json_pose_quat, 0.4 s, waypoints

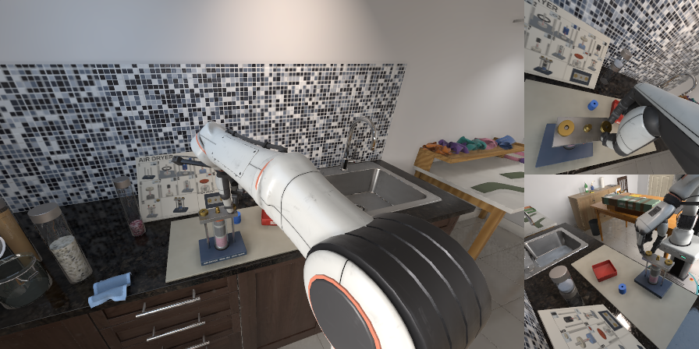R 637 93 194, -1 -1 -100, 90 -43 -1, 11, tips 23 44 176, 21 89 178, 10 64 89, -15 61 79, -31 60 72. Camera 30 135 618, 86 -20 -46, -23 -97 0
{"arm": {"position": [0.637, 0.093, 0.194], "rotation": [0.000, 0.845, 0.535, -0.009], "gripper": 0.011, "thumb": [0.023, 0.044, 0.176], "index": [0.021, 0.089, 0.178], "middle": [0.010, 0.064, 0.089], "ring": [-0.015, 0.061, 0.079], "little": [-0.031, 0.060, 0.072]}}

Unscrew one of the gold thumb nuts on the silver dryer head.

{"arm": {"position": [0.637, 0.092, 0.194], "rotation": [0.000, 0.818, 0.575, -0.008], "gripper": 0.000, "thumb": [0.022, 0.055, 0.174], "index": [0.024, 0.076, 0.175], "ring": [-0.014, 0.060, 0.080], "little": [-0.030, 0.060, 0.072]}}
